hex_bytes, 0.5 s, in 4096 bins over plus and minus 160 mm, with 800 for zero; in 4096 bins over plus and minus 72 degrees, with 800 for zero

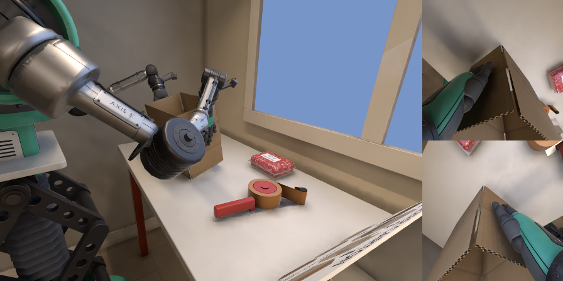R -58 213 798, -56 38 74, 29 92 -25, 30, tips 56 104 74, 27 144 96, 5 155 101, -18 146 97, -40 123 85. L -152 211 908, 61 37 -70, 18 -93 -33, 30, tips 55 -104 74, 27 -143 98, 4 -154 102, -17 -144 98, -40 -123 85. Base. Camera 435, 0 34 94, 100 -1 0

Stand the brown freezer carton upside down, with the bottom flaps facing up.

83991880280678A8F3D978008008008027F48098037F38057FF80F7F38008008008297228C78097AF702D918008008008078097F180A8187FF8027F17F4800800800800800800
